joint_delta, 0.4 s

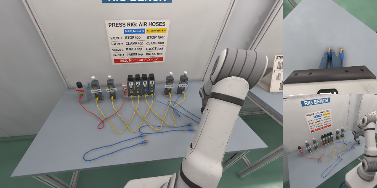R joints 34 31 110 -33 48 125, 410 -345 815, -29 -30 -91, -72 70 0, 13. Torso joints 390. Base. Head -6 40. Camera 8 141 1431, 76 -8 -64, -10 -99 0

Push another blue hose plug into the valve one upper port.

R501488502499502483487 B500500500 E500500
